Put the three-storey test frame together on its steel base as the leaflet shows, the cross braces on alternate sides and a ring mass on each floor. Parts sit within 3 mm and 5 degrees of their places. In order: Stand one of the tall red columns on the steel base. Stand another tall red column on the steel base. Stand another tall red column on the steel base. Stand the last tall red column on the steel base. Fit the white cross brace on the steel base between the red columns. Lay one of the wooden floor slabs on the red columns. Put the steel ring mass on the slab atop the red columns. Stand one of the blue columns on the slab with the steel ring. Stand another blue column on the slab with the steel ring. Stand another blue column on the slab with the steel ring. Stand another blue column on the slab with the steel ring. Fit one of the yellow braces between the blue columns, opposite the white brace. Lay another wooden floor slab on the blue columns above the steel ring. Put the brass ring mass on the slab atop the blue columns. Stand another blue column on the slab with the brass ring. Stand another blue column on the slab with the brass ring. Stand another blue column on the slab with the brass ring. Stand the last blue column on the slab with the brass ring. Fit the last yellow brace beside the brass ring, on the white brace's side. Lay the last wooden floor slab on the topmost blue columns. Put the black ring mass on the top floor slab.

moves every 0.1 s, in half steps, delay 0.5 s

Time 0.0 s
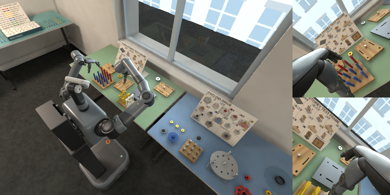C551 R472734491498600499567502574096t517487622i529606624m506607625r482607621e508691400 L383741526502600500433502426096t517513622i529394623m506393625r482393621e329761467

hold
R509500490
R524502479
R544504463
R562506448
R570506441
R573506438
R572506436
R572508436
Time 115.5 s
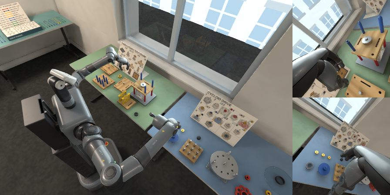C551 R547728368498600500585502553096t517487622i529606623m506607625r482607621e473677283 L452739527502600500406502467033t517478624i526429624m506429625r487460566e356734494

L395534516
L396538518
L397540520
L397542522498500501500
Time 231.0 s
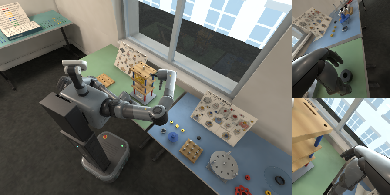C551 R544728472499600499545502589096t517487622i529606623m506607625r482607621e525677361 L486796441501600499402501518066t517494624i527412625m506412624r487460567e384746489

Lt500496500i500505500m500505500
Lt500496500i500505500m500505500
Lt500496500i500505500m500505500
Lt500496500i500505500m500505500
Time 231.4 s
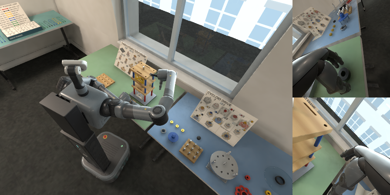C551 R544728472499600499545502589096t517487622i529606623m506607625r482607621e525677361 L485799442501600498402501519056t517490624i527417625m506417624r487460567e383746489

Lt500496500i499505500m500505500
Lt500496500i499505500m500505500
Lt500496500i499506500m500505500
Lt500496500i500501500m500505500
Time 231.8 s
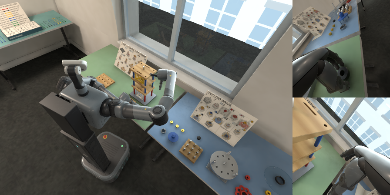C551 R544728472499600499545502589096t517487622i529606623m506607625r482607621e525677361 L485800442501600498402501519045t517485624i526423625m506423624r487460567e383746489

Lt500499500i500502500m500501500
Lt501489498i500506498m500503498r500500499
L500492500t501480495i499511497m500508497r500500497
L499482498499498498500m500508497
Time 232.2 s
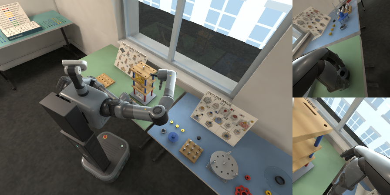C551 R544728472499600499545502589096t517487622i529606623m506607625r482607621e525677361 L485800442501600498402501519036t517481624i526429625m506429624r487460567e383746489

L499462498t501480496i499511498m500509498r500500497
L501442497t502481496r500500497
L502420499t503478495i499512497m500511497r500500497
L502404499t503475493i499514496m500512495r500500497
L502394499t503474493r500500497
L500392500e523452522
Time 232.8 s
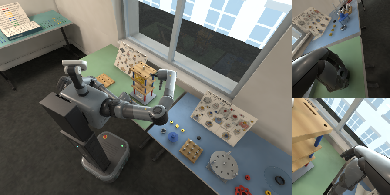C551 R544728472499600499545502589096t517487622i529606623m506607625r482607621e525677361 L485798442502600498402502518032t516479623i526430625m506431624r487460564e383746490

L496394506r500499498e517448524
L491396516m500511496r500499498
L486398533
L480404545
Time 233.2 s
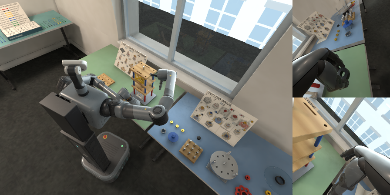C551 R544728472499600499545502589096t517487622i529606623m506607625r482607621e525677361 L485782441502600498402502518031t516479623i526431625m506431624r487460561e385741493

L475410556t504473492r500499499
L476414562
L479416567
L485418571
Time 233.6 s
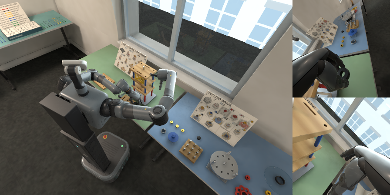C551 R544728471499600499545502589096t517487622i529606623m506607625r482607621e525677361 L484759443502600498402502518031t516479624i526431625m506432624r487459558e388730498

L492420573
L501422574
L509426571
L514434563
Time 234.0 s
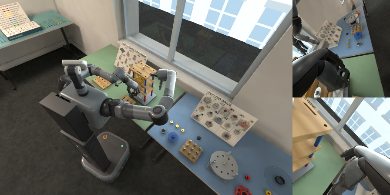C551 R544728472499600499545502589096t517487622i529606623m506607625r482607621e525677361 L480739454502600498402503518031t517479623i526431625m506431624r487458557e383721503

L512452545
L507476519
hold
hold
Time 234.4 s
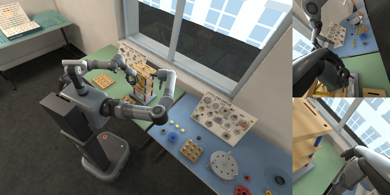C551 R544728472499600499545502589096t517487622i529606623m506607625r482607621e525677361 L478721470502600498402502518031t517479623i526431625m506431624r487458557e380713506

hold
hold
hold
L498502501
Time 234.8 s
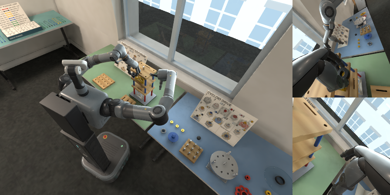C551 R544728472499600499545502589096t517487622i529606623m506607625r482607621e525677361 L480711480502600498402502518031t517479623i526431625m506431624r487458557e382707507

hold
hold
hold
L516486514
L532470529
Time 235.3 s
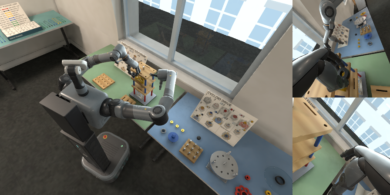C551 R544728472499600499545502589096t517487622i529606623m506607625r482607621e525677361 L480711480502600498402502518031t517479623i526431625m506431624r487458557e382707507

L544458539
L551452547501500502500
L554450551
L556454550
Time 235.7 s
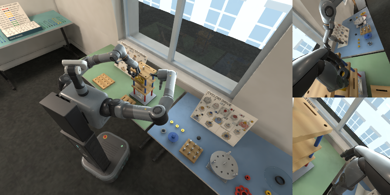C551 R544728472499600499545502589096t517487622i529606623m506607625r482607621e525677361 L480711480502600498402502518031t517479623i526431625m506431624r487458557e382707507

L550474546
L539498537
L523518522
L506526506
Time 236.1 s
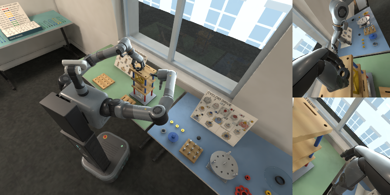C551 R544728472499600499545502589096t517487622i529606623m506607625r482607621e525677361 L490702490500600498402501518031t517479623i526431625m506431624r487458557e390699504

L498518501
hold
hold
hold
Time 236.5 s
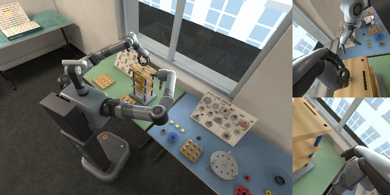C551 R544728471499600499545502589096t517487622i529606623m506607625r482607621e525677361 L500698499500600498402501518031t517479623i526431625m506431624r487458557e400692499

hold
hold
hold
hold
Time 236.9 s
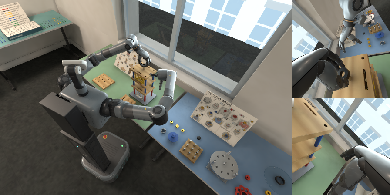C551 R544728472499600499545502589096t517487622i529606623m506607625r482607621e525677361 L500701499501600498402501518031t517479623i526431625m506431624r487458557e400694500

hold
L498502501
L498506501
L498508501
L497508499
L499516498
L500526500t502474493r500499500
L500534500
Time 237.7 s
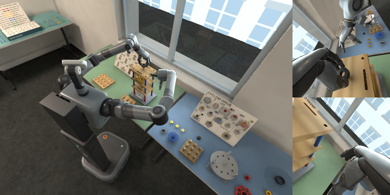C551 R544728472499600499545502589096t517487622i529606623m506607625r482607621e525677361 L500702499501600498402501518031t517479623i526431625m506431624r487458557e400694500

L500536500
L499526498
L499514498
L499506498
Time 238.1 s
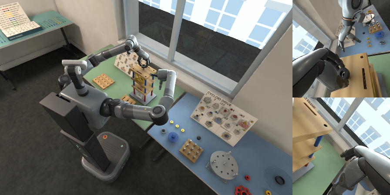C551 R544728472499600499545502589096t517487622i529606623m506607625r482607621e525677361 L500704499501600498402501518031t517479623i526431625m506431624r487458557e399696500

hold
hold
hold
L499502498t502487497i499507498m500506498
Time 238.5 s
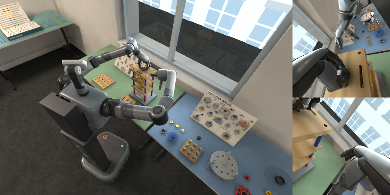C551 R544728472499600499545502589096t517487622i529606623m506607625r482607621e525677361 L500711499501600498402501518031t517479623i526431625m506431624r486457557e398700501

L497498497t500499500i500500501m500501500
Lt500501500i500499500m500499500
Lt500501500i500498500m500498500
Lt500501500m500498500
Lt500502500i500497500m500498500
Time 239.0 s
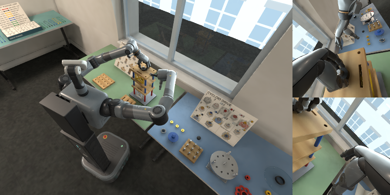C551 R544728472499600499545502589096t517487622i529606623m506607625r482607621e525677361 L500711499501600498402502518031t516479623i526431625m506431624r486457557e398701501

Lt500507500i501492500m500491500r500501504
L500496500t501511500i501487500m500484500r500501505
L499476498t501514500i502484500m500482500r500501505
L497454497m500489500r500501505
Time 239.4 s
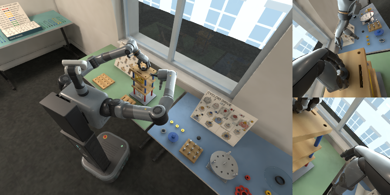C551 R544728472499600499545502589096t517487622i529606623m506607625r482607621e525677361 L500711499501600498402501518035t516481624i526429625m506429624r486457557e397701501

L485436493r500501505
L467428484t500502500r500501504e489462506
L442442474e466480517
L422466466e445506524
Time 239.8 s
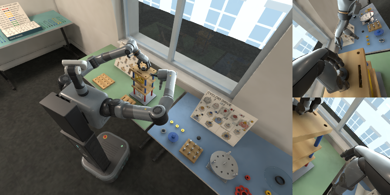C551 R544728472499600499545502589096t517487622i529606623m506607625r482607621e525677361 L500711499501600498402501518049t516487624i526421625m506421625r487458560e397700501

L412488463e441518525
Re500496500 L412496462e438520522
L413502459
L416504460
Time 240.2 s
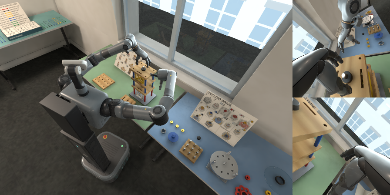C551 R544728471499600499545502589096t517487622i529606623m506607625r482607621e525677361 L497699497501600498402501518070t517497624i527410625m506410625r487459566e397694501

L428500464
L441502472
L465502485
hold
